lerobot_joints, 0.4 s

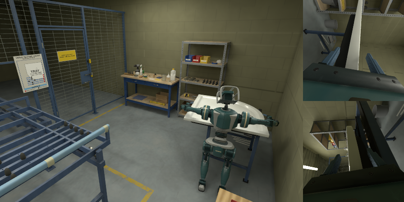R joints 70 57 -93 35 17 55 -30, 650 -502 40, 85 52 -11, 0 -20 -98, 80. L joints 70 57 -94 35 19 55 -31, 652 499 39, 85 -52 -9, -1 -19 98, 80. Torso joints 293. Base. Camera -1955 15 1141, 84 39 -37, 42 -91 0
{"right_j1.pos": 69.8, "right_j2.pos": 57.2, "right_j3.pos": -92.6, "right_j4.pos": 35.1, "right_j5.pos": 16.5, "right_j6.pos": 55.3, "right_j7.pos": -30.0, "right_grip.pos": 73, "left_j1.pos": 69.7, "left_j2.pos": 56.7, "left_j3.pos": -93.7, "left_j4.pos": 34.9, "left_j5.pos": 19.1, "left_j6.pos": 55.5, "left_j7.pos": -31.3, "left_grip.pos": 73, "t1.pos": 292.8, "forward.pos": 0.0, "left.pos": 0.0, "turn_left.pos": 0.0}

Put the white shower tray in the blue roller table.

{"right_j1.pos": 69.0, "right_j2.pos": 58.7, "right_j3.pos": -91.8, "right_j4.pos": 37.2, "right_j5.pos": 17.3, "right_j6.pos": 54.4, "right_j7.pos": -31.0, "right_grip.pos": 98, "left_j1.pos": 69.7, "left_j2.pos": 58.3, "left_j3.pos": -93.5, "left_j4.pos": 36.9, "left_j5.pos": 19.0, "left_j6.pos": 54.4, "left_j7.pos": -32.1, "left_grip.pos": 99, "t1.pos": 292.8, "forward.pos": 0.0, "left.pos": 0.1, "turn_left.pos": 0.0}
